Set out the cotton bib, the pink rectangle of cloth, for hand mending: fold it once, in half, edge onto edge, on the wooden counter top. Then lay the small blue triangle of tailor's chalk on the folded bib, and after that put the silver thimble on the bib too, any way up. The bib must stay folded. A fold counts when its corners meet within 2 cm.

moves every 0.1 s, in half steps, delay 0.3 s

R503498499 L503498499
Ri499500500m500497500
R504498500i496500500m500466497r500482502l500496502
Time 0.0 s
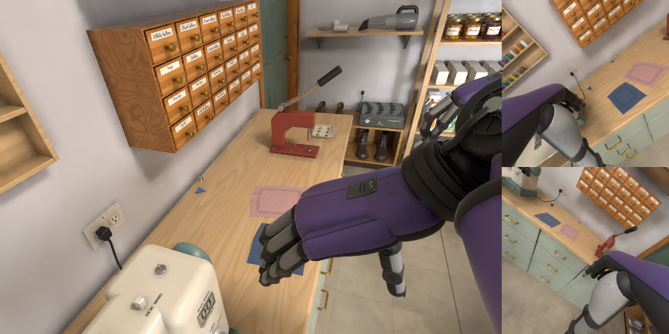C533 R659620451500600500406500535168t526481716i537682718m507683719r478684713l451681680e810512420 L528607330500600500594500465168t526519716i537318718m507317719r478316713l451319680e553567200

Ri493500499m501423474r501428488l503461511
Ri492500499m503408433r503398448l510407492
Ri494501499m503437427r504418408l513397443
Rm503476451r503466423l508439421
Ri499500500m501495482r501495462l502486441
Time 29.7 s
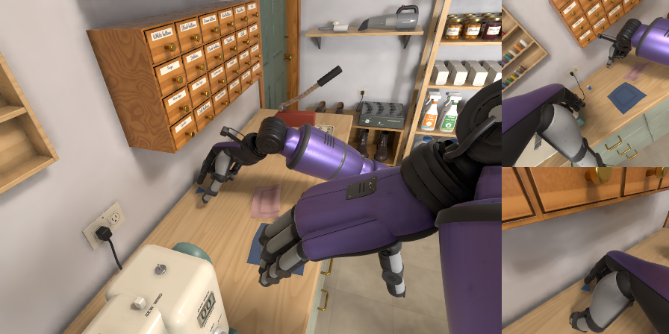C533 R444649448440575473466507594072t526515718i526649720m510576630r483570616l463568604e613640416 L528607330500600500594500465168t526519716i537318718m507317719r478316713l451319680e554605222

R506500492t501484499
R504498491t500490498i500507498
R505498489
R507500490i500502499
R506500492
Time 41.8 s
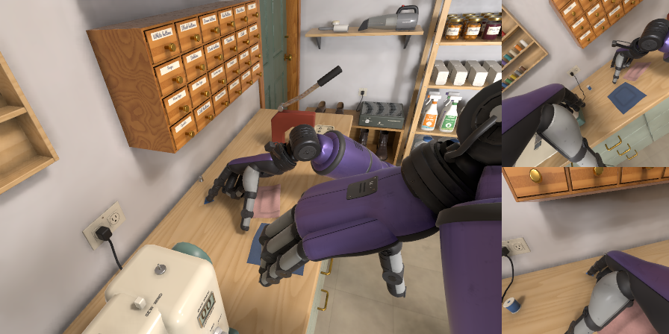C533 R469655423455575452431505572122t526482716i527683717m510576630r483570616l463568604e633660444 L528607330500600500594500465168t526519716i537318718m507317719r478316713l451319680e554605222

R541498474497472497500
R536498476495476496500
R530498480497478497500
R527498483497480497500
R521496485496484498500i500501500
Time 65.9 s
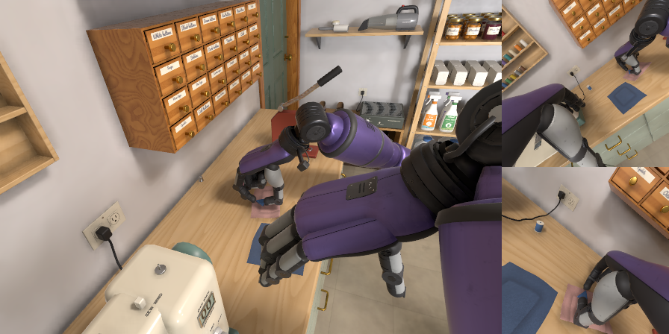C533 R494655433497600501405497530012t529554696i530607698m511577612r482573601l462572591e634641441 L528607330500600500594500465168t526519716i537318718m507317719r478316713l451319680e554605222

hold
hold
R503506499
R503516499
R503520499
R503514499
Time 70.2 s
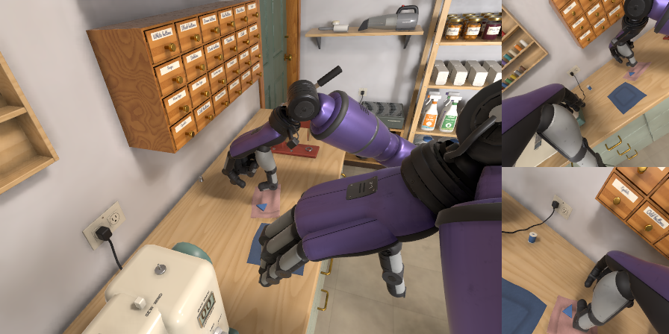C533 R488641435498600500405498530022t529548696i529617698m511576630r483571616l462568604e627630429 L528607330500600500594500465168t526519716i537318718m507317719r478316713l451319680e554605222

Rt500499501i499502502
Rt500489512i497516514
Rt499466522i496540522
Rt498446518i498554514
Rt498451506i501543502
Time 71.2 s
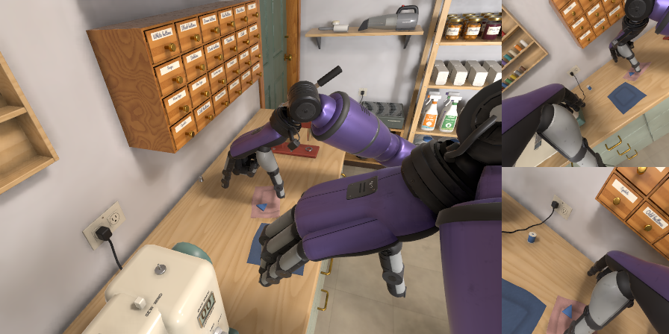C533 R488641435497600501405497530118t526484717i526681717m511576630r483571616l462568604e628630430 L528607330500600500594500465168t526519716i537318718m507317719r478316713l451319680e554605222

hold
R498498506498504504500t500502501i500498501
R494498515495508507500t500510501i500490502
R493498521494510508500t500512501i500488502
R491498520493512510500t500513501i500489500
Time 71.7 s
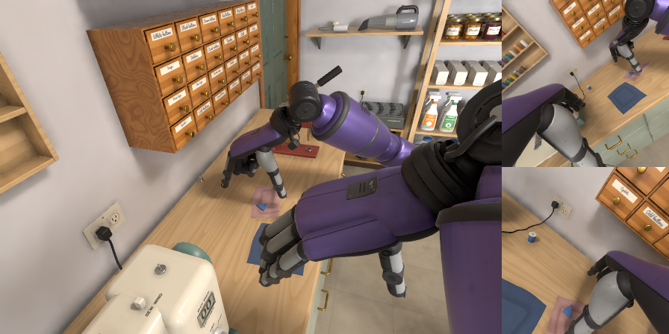C533 R487641436496600500405496532119t526482716i526680718m511576630r483571616l462568604e628630430 L528607330500600500594500465168t526519716i537318718m507317719r478316713l451319680e554605222

R490498518493512510500
R490498519493512510500i500499497
R491500522493512512500i500493499
R490500524493514512500t500503498i500488500e500516506
R490500524493514512500t500509499i500487500e498516504
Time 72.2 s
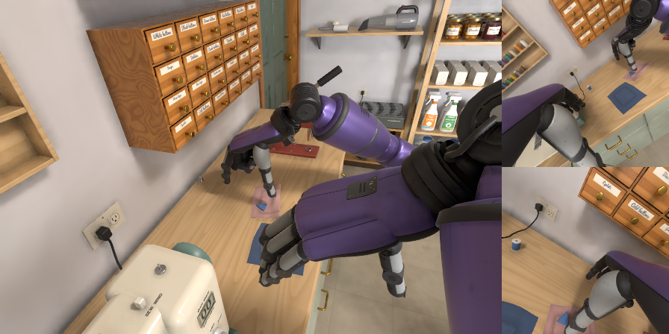C533 R483641441487599494410491543095t526498719i527664719m511576630r483571616l462568604e629633433 L528607330500600500594500465168t526519716i537318718m507317719r478316713l451319680e554605222

R489496521493514512500t500511500i500488500
R490496524493514512500t500512500i500488500
R492498525493514512500t500512500i500488500
R490502524493514512500t500511500i500488500
R486502522493514512500t500511500i500488500
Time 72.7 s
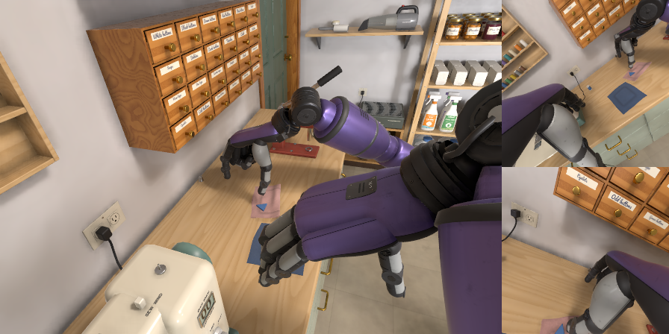C533 R479641448475596490418485556071t526512718i527643719m511576630r483571616l462568604e632636437 L529606330500600500594500465168t526519716i537318718m507317719r478316713l451319680e554605222

R488498523495514513500t500511500i500488500
R490496524495514513500t500510500i500488500
R490498524493514512500t500510500i500488500
R489500521493514512500t500510500i500488500
R489502521493514512500t500511500i500495500
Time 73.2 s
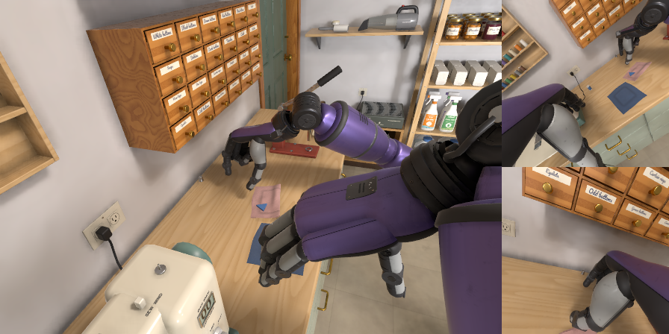C533 R474641455463592487428481567044t526529718i527623720m511576630r483571616l462568604e634640440 L529607330500600500594500465168t526519716i537318718m507317719r478316713l451319680e554605222

R489500521493514512500t500512500i500496500
R488500523493514512500t500513500i499498500
R488498523493514512500t500503499i500494499m499500499r500500499l501501499
R488500523495514513500t500502500i500499500m499500500r500499500l501500500
R489500521495514513500t500501500i500498500r500500499
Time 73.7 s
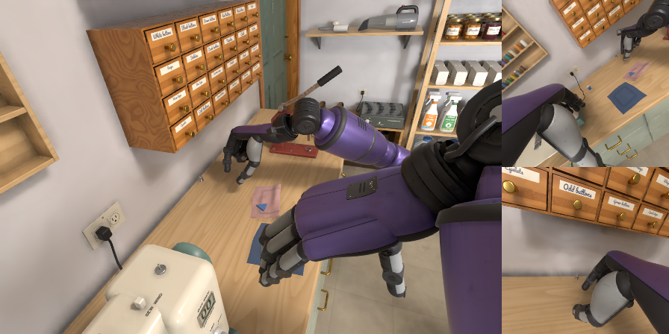C533 R470641461452587486440480577021t526548718i527614720m511576630r483571616l462568604e635644442 L528607330500600500594500465168t526519716i537318718m507317719r478316713l451319680e554605222

R489500521493516512500t500506499i500496499m500500496r500501496l500500497
R489500521493516512500t499500500i500500499m499501500r499500500l500501500
R489500521493514512500t500501500i500502500r500500502l500500501
R488500523493514510500m499500503
R487502521493514510500m499500501e477508482
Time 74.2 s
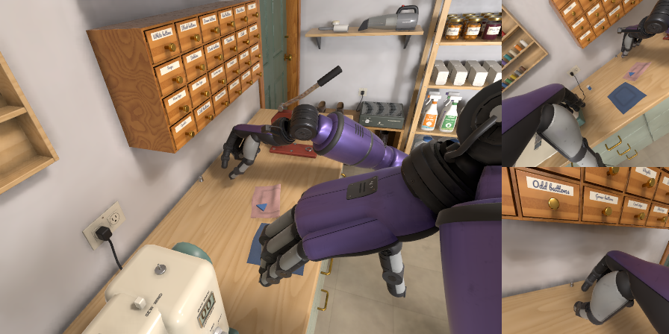C533 R465641468441580487454479586018t526550717i528611719m510576628r482570614l462569603e635648443 L528607330500600500594500465168t526519716i537318718m507317719r478316713l451319680e554605222

R486502518495514513500i500501500
R486500518495514513500i501500500m499500500
R485506520493512510500m498500500
R480508516494512508500i501500500
R477510514496512509500i502501500m498500500
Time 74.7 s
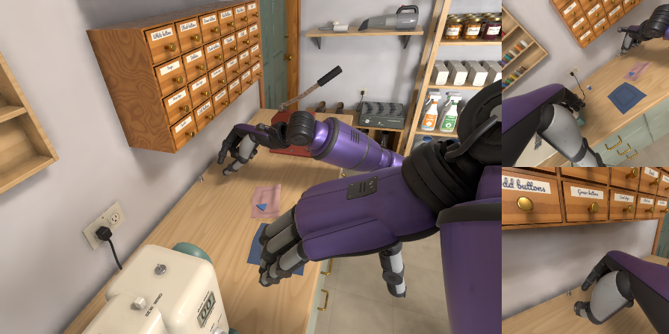C533 R461642473432573490466481592018t526550717i529613719m509577630r483571616l462568604e634650443 L529607330500600500594500465168t526519716i537318718m507317719r478316713l451319680e554605222

R475510509498510510500m498500500
R473514508497510507500i500501500
R474516506498508506500m498499500
R474516500i500501500
R478512500501504503500m498500499
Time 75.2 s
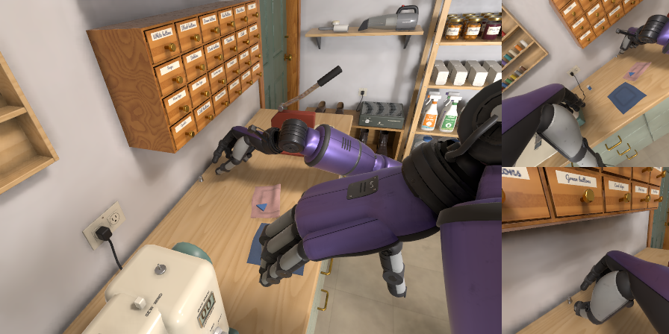C533 R453645478427568492476485596018t526550717i532612719m507577630r483571616l462568604e629652438 L528607330500600500594500465168t526519716i537318718m507317719r478316713l451319680e554605222

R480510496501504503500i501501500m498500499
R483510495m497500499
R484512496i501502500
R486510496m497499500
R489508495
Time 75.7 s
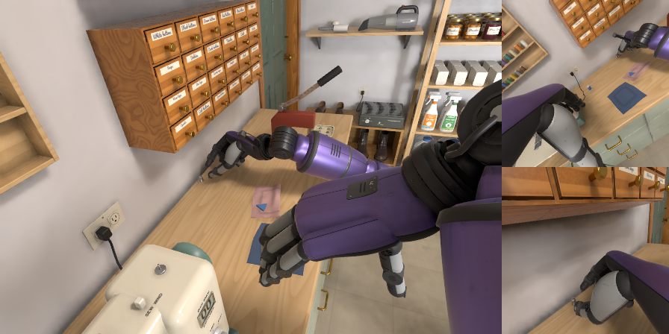C533 R446650478426567493478485596018t526550717i534611719m504577630r483571616l462568604e623652432 L528607330500600500594500465168t526519716i537318718m507317719r478316713l451319680e554605222

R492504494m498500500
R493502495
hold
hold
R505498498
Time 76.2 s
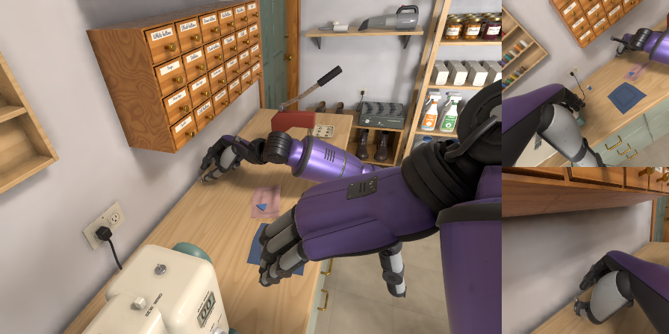C533 R442652478425566494478485596018t526550717i536612719m503576630r483571616l462568604e620652428 L528607330500600500594500465168t526519716i537318718m507317719r478316713l451319680e554605222

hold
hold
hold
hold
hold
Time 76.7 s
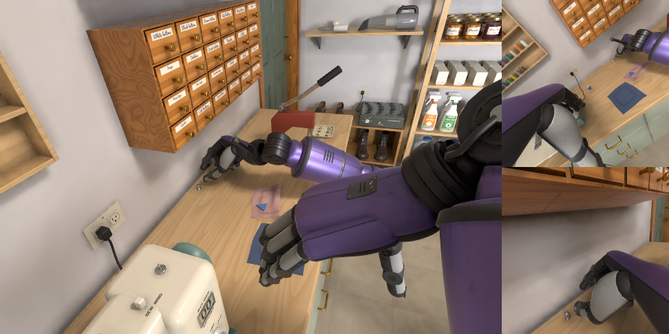C533 R442652478425566494479485596018t526550717i536612719m503576630r483571616l462568604e620652428 L528607330500600500594500465168t526519716i537318718m507317719r478316713l451319680e554605222

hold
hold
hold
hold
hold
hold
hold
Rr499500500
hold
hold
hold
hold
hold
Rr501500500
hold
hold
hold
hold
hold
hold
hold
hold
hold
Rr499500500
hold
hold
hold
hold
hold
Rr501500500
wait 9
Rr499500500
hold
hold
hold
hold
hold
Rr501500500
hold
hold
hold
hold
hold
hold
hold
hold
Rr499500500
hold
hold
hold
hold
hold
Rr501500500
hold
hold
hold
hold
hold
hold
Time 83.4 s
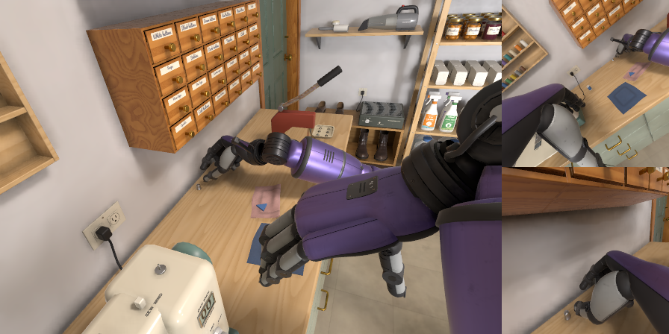C533 R442652478425566494479485596018t526550717i536612719m503576630r483570616l462568604e620652428 L528607330500600500594500465168t526519716i537318718m507317719r478316713l451319680e554605222

hold
Rr499500500
hold
hold
hold
hold
hold
Rr501500500
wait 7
Rr499500500
hold
R505498489498500499500
R507500477495500496500
R507502468492500494500
R508504464492500492500
R505506463492500492500r501500499e470486457
R501506461490500492500e465480448
R492506468492500492500e458476435
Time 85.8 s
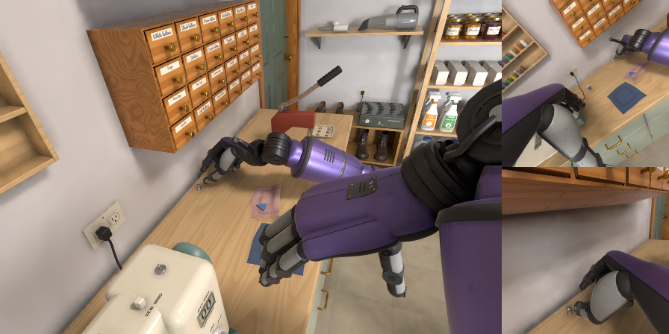C533 R443653473427568491479489597018t526550717i536612719m503576630r482570616l462568604e619652427 L528607330500600500594500465168t526519716i537318718m507317719r478316713l451319680e554605222

R485508479e453484426
R481508488e451488425
R485504489500500500500e455488427
R490504492e459486433
R492506492e468490443
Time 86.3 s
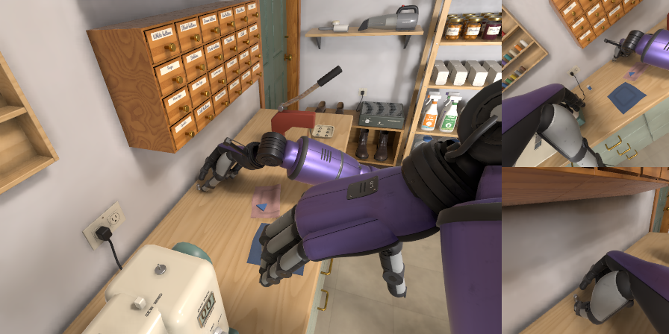C533 R440656466431571487478496598018t527550717i536612719m503576630r483570616l462568604e613647419 L528607330500600500594500465168t526519716i537318718m507317719r478316713l451319680e554605222

Rr499500500e472498453
Rt498500501
hold
Rt497500501
hold
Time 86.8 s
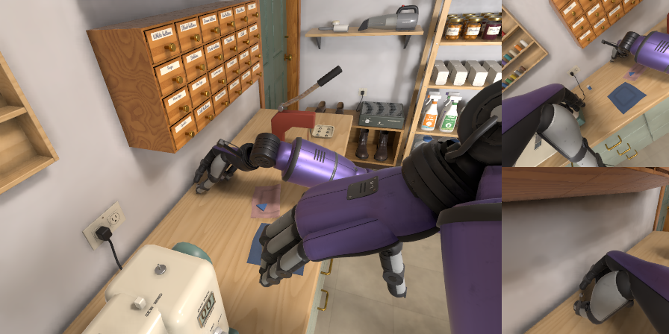C533 R437656464431571487478497598017t528551717i536612719m503576630r482570616l462568604e610645413 L528607330500600500594500465168t526519716i537318718m507317719r478316713l451319680e554605222

R506508500
R506512500t498504500i499505501m499500500r501500500
Rt499507499i499503500m499500500
Rt499507499m499500500
Rt498507499i499501500
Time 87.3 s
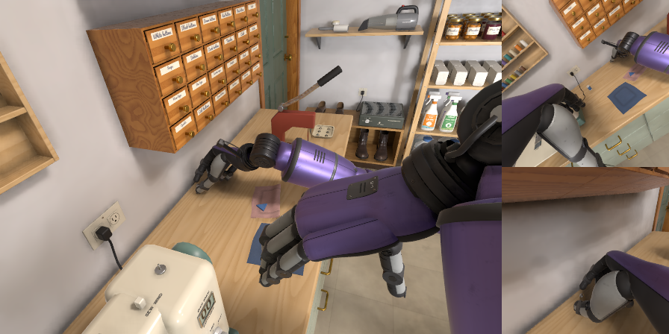C533 R437656464431571487478497598017t527551718i536612719m503576630r482570616l462568604e611645413 L528607330500600500594500465168t526519716i537318718m507317719r478316713l451319680e554605222

R506508500i498502500
Ri498502500
Rt496504500i498507500
Rr499500500
Rt497505500i499506500
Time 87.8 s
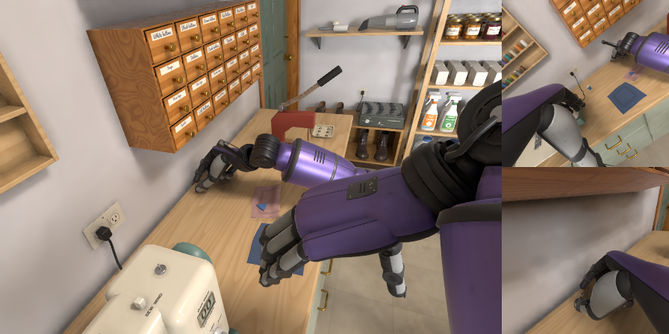C533 R436657464431571487478497598011t530559718i536616719m503576630r483570616l462568604e610645413 L528607330500600500594500465168t526519716i537318718m507317719r478316713l451319680e554605222

Rt497506499i499506500
Rt497506499i499506500
Rt496505499i498506500
Ri499505500
Rt496503500i499505500
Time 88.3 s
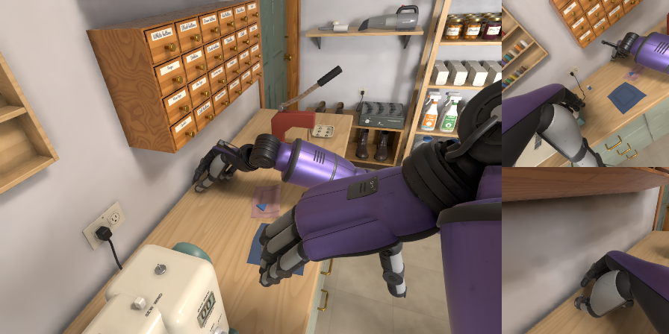C533 R436657464431571487478497598012t530563718i536627720m503576630r482570616l462568604e610645413 L528607330500600500594500465168t526519716i537318718m507317719r478316713l451319680e554605222

Rt496503500i499504500
Rt496503500i499504500m501500500
Rt496505499i499504500
hold
Rt496505499i499503500
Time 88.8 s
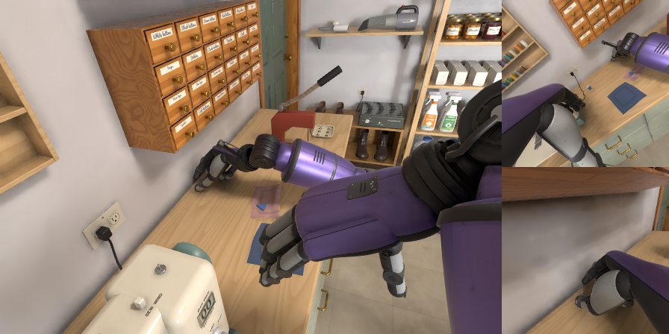C533 R436657464431571487478497598013t530566718i535636720m502576630r482570616l462568604e610645413 L528607330500600500594500465168t526519716i537318718m507317719r478316713l451319680e554605222

hold
Ri499502500
Rt497500499i500498500r501500499l501500499
Rt497503498i500495500m500500495r501501495l501501496
Rt497506497i500492499m500499494r500500495l501501495
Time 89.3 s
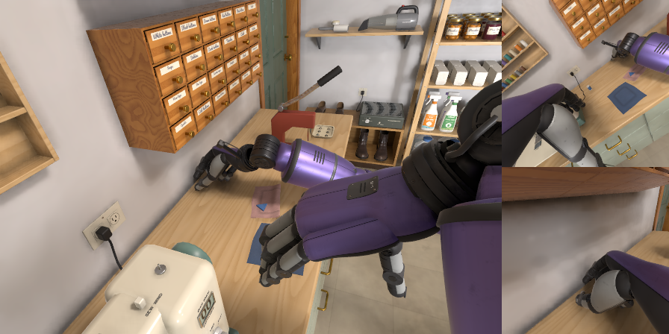C533 R436657464431571487478496598011t530571718i533641720m503576630r482570616l462568604e610646413 L528607330500600500594500465168t526519716i537318718m507317719r478316713l451319680e554605222

Rm500499494r500500495l501501496
Ri499496500m500499494r500500495l501501496
Rt498502499i498498500m500500494r500501495l501501496
Ri497499500m500500494r500501495l501501496
Rt498502500i498499500m500500494r500501495l500501496
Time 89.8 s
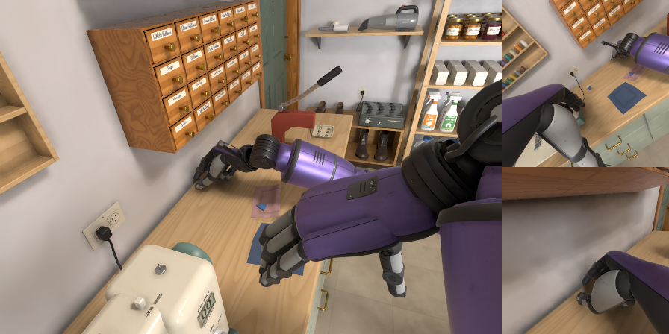C533 R436657465431571487478496598002t529576715i533632719m504575622r483571609l463570598e610646413 L528607330500600500594500465168t526519716i537318718m507317719r478316713l451319680e554605222

Ri498499500m500500495r500501495l500501496
Rt498502500i498499500m500501495r500501495l500501496
Rt498503500i499498500r500502496l500501497
Ri499498500m499502497l499502498
Rt498503500i499497500m499502498r500503498
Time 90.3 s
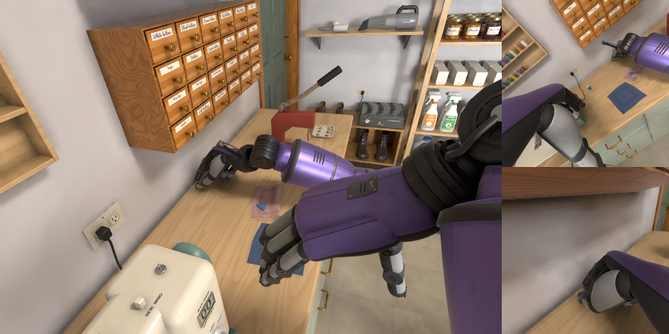C533 R436657465431571487478496598000t529578715i529631719m504576613r483572601l462572591e610646413 L528607330500600500594500465168t526519716i537318718m507317719r478316713l451319680e554605222

Rm499502498
Ri500497499m500501499
Ri500497499
hold
Ri499499500
hold
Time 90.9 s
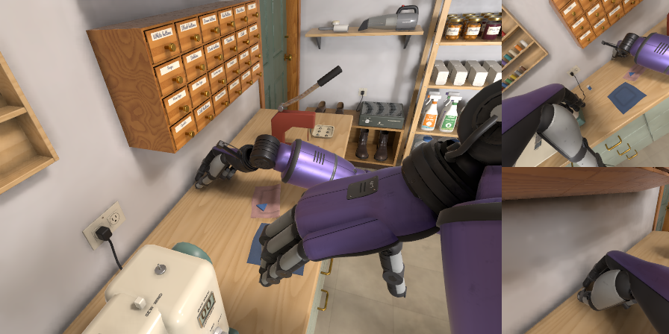C533 R436657465431571487478496598000t530581716i528625718m504579610r483575598l461574589e610646413 L528607330500600500594500465168t526519716i537318718m507317719r478316713l451319680e554605222

hold
hold
hold
hold
Rr501500500
hold
hold
hold
hold
Rm500500499
hold
hold
Rr499500500
hold
hold
hold
Rr501501500l500499500
hold
hold
hold
hold
hold
hold
hold
hold
Rm501500500
Rr499500500
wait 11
Rr501500500
hold
hold
R510498498
R514492497r499500500
R519484495t498501499
R525478491
R533478490
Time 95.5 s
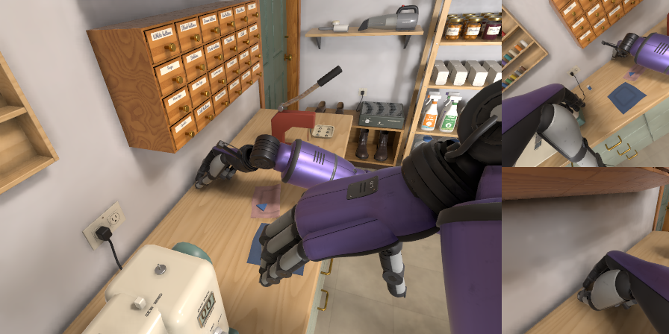C533 R437657465431571488479496598000t528581715i527625718m505579610r483576597l460573589e611646414 L528607330500600500594500465168t526519716i537318718m507317719r478316713l451319680e554605222

R540480488t499491503i499500501m499497520r501495518l502495515
R551482487e522516535
R559480484499494497500i499499501e530512543
R570478484497490497500i499496500
R578478481496488494500i499495500
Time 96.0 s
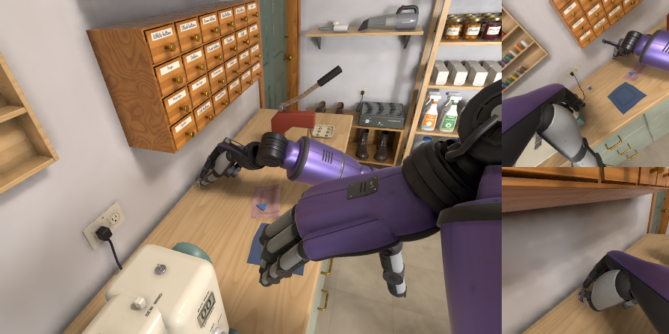C533 R444652463430570490480495598000t527577716i527628719m505575620r484571608l462569598e619650427 L528607330500600500594500465168t526519716i537318718m507317719r478316713l451319680e554605222

R583482478494486493500i499499499
R586484476492482492500t500501499i499495499m500503503r500500499l501501500
R588490476493480491500t500504498i499491499m500503499r500501496l501501496e546516541
R587492478494480489500t501507497i500488499m500500495r500500495l502501495e547508537
R585488477493482491500m500500494r500500495l502501496e542508533
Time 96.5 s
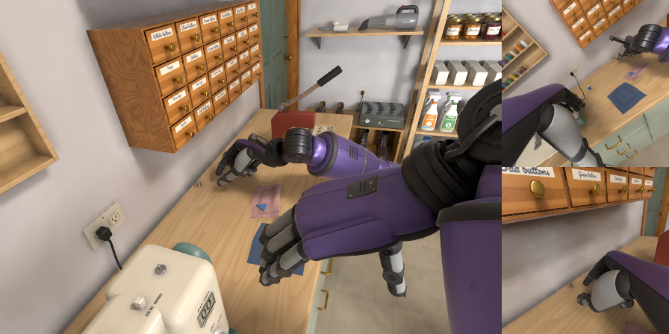C533 R464648457430570487476494597004t526573718i528634719m505574627r484570615l462568604e635656445 L528606330500600500594500465168t526519716i537318718m507317719r478316713l451319680e554605222

R583490478493482491500t500503499i499493499m500500494r500500495l501501496e538512529
R575498482495484491500m500500494r500500495l501501496e534516523
R568504483497488492500m500501495r500501495l500501496e531514520
R559506484496490494500i499498500m500501496r500501495l500501496
R549512488t500501500m500502497r500501495l500501496
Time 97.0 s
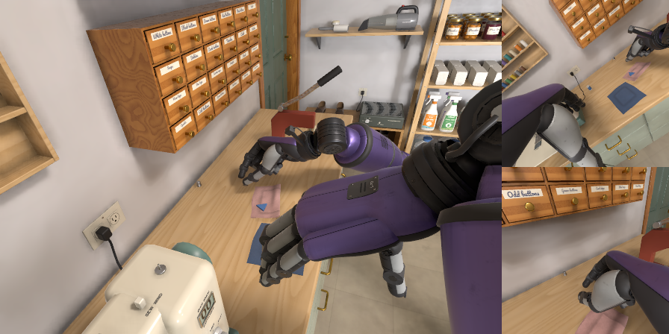C533 R487646451435572476463498593000t527580715i528624718m505574618r484571608l464570597e652659458 L528607330500600500594500465168t526519716i537318718m507317719r478316713l451319680e554605222

R535518495m500502497r500501495l500501496
R526512494498496495500t500502500i500499500m500502498r500501496
R517502496t500501500i500499500m500503498r500502497l499502498
R508498497t499492503i499499501m499500519r500498516l500496514
Rt499491503
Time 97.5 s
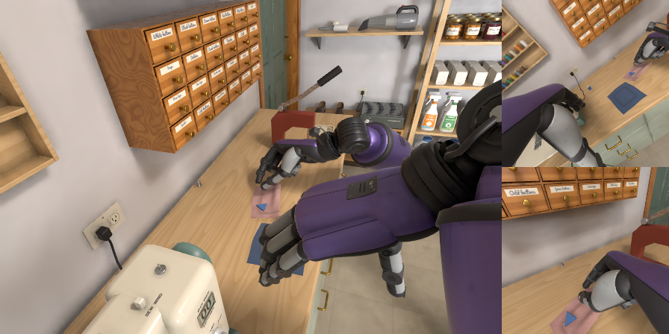C533 R500650448438573473460500592000t527581715i527622718m505576611r484572600l463572590e661662463 L528607330500600500594500465168t526519716i537318718m507317719r478316713l451319680e554605222

hold
Ri499494500
Ri499494499l501501501
R502494501i499493499
Ri499493499
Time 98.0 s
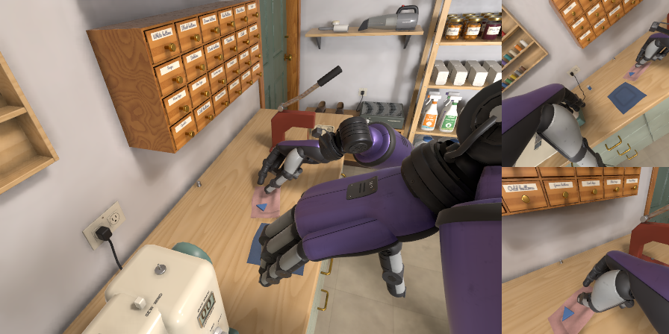C533 R501650447439574471459501591002t526573718i528631720m504572625r484570615l462568604e661662463 L528607330500600500594500465168t526519716i537318718m507317719r478316713l451319680e554605222

Ri499495500
Rt501500499i499497499m499503504l500500499
Rt501504498i499493499m499503500r500500496l500500497
R503496499t501507497i499489498m500501496r500500495l501500495
Rm500500494r500500495l501501496
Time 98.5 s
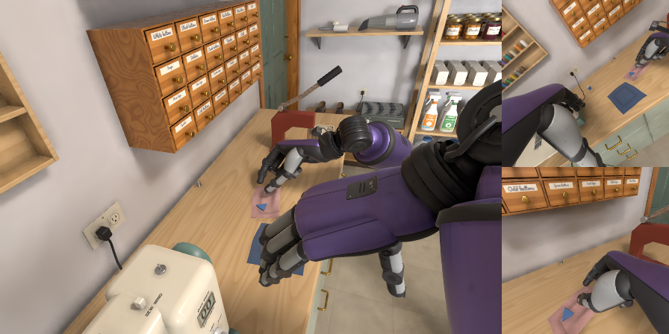C533 R501650447439574471458501591004t526573717i529632720m504573626r484571616l463569604e661662463 L528607330500600500594500465168t526519716i537318718m507317719r478316713l451319680e554605222

Rt500503499i499493499m500500494r500500495l501501496
Rm500500494r500500495l501501496
Rm500501495r500501495l501501496
Rm500501496r500501495l500501496
Rt500501500i499499500m500502497r500501495l500501496
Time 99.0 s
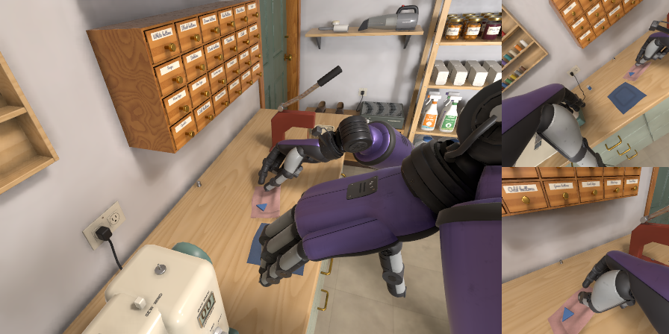C533 R501650447439574471459501591000t527579715i528623718m504573617r484571607l464570597e661662463 L528607330500600500594500465168t526519716i537318718m507317719r478316713l451319680e554605222

Rm500502497r500501495l500501496
Rt500501500m500502498r500501496l500501496
Rt500501500i500499500m500502498r500502497l499501497
Ri500499500m500503498l499501498
Rt500501500i500499500r500502498
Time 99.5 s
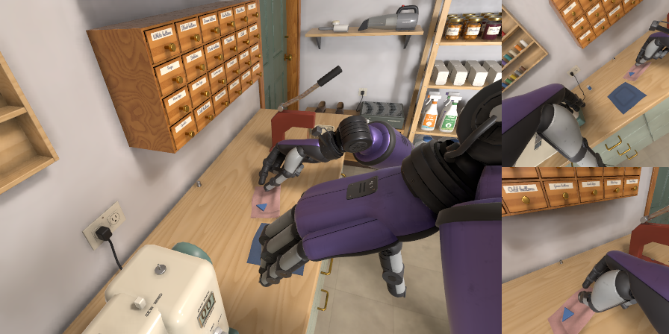C533 R501650447439574471459501591000t527580715i527621718m505576612r484572600l463572591e661662463 L528607330500600500594500465168t526519716i537318718m507317719r478316713l451319680e554605222

Ri500499500r500502499l500501500
hold
Rt499491503i499500501m499497521r500495518l501495516
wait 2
Ri499495500l501500502
Ri499495499l501500500
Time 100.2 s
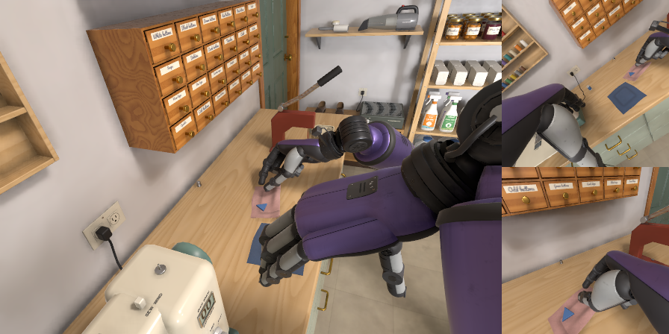C533 R501650447439574471459501591000t527574717i528628720m504572623r484570613l462568602e661662463 L528607330500600500594500465168t526519716i537318718m507317719r478316713l451319680e554605222

hold
Rt500501499i499496499m499504504r500500499
Rt501504498i499493499m499504500r500501496l501501497
Rt501507498i499489499m500501496r500500495l501501495
Rm500499494r500500495l501501495
Rt500503499m500500494r500500495l501501496
Rm500500495r500500495l501501496
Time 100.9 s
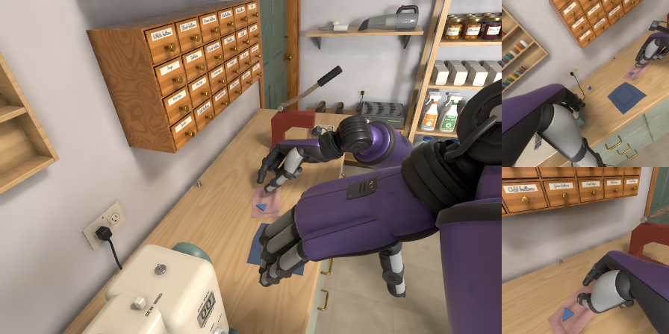C533 R501650447439574471459501591000t527578716i529626719m504573622r483571611l463569600e661662463 L528607330500600500594500465168t526519716i537318718m507317719r478316713l451319680e554605222

Rt499501499i499496499m500501496r500501495l501501496
Rm500501496r500501495l500501496
Rt500501500m500502497r500501495l500501496
Rm500502498r500501495l500501496
Rm500502498r500501496l500501497
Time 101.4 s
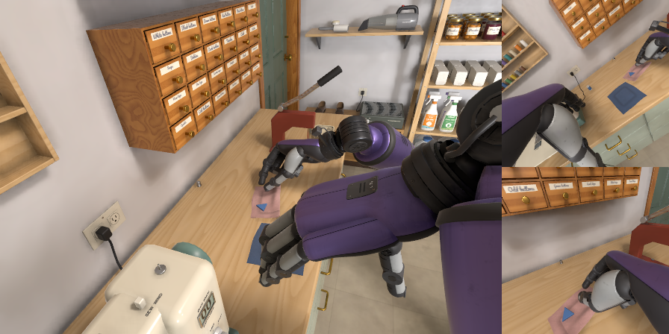C533 R501650447439574471459501591000t527580714i528619718m504573614r483571603l463571593e661662463 L528607330500600500594500465168t526519716i537318718m507317719r478316713l451319680e554605222

Rt500501500m500503498r500502497l499501498
Rr500502498l499501498
Ri500499500m499503498r500502499l500501499
Rt499491503i498504502m499500508r500499507l501498507
Ri498501502m499499520r500496518l501495515
Ri499498501
